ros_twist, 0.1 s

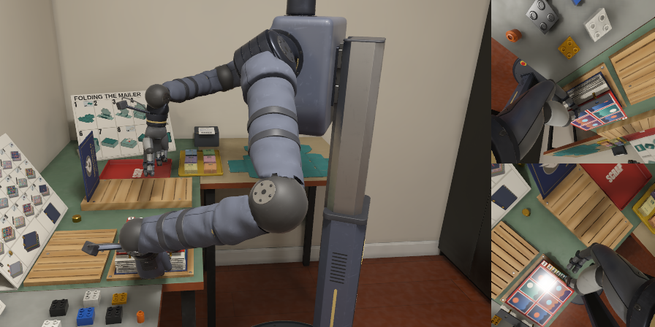R 465 62 174, -29 60 -75, 46 -60 -66, 12, tips 15 34 124, 24 61 125, 7 61 125, -9 40 66, -21 39 59. L 324 303 71, 43 -89 -18, 18 -11 98, 0, tips 15 -41 124, 17 -54 126, 6 -46 63, -10 -43 56, -22 -42 51. Base. Camera -174 1056 631, 30 -89 -35, -94 -33 2

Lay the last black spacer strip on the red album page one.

right_twist: {linear: {x: 0.123, y: -0.018, z: 0.154}, angular: {x: -0.34, y: -0.84, z: 0.63}}
right_gripper: {position: 0.014}
right_thumb: {thumb_x: 0.000, thumb_y: 0.000, thumb_z: 0.000}
right_index: {index_x: 0.000, index_y: 0.000, index_z: 0.000}
right_middle: {middle_x: 0.000, middle_y: 0.000, middle_z: 0.000}
right_ring: {ring_x: 0.000, ring_y: 0.000, ring_z: 0.000}
right_little: {little_x: 0.000, little_y: 0.000, little_z: 0.000}
left_twist: {linear: {x: 0.001, y: 0.002, z: -0.008}, angular: {x: 0.13, y: 0.11, z: 0.00}}
left_gripper: {position: 0.000}
left_thumb: {thumb_x: 0.000, thumb_y: 0.000, thumb_z: 0.000}
left_index: {index_x: 0.000, index_y: 0.000, index_z: 0.000}
left_middle: {middle_x: 0.000, middle_y: 0.000, middle_z: 0.000}
left_ring: {ring_x: 0.000, ring_y: 0.000, ring_z: 0.000}
left_little: {little_x: 0.000, little_y: 0.000, little_z: 0.000}
cmd_vel: {linear: {x: 0.000, y: 0.000}, angular: {z: 0.00}}
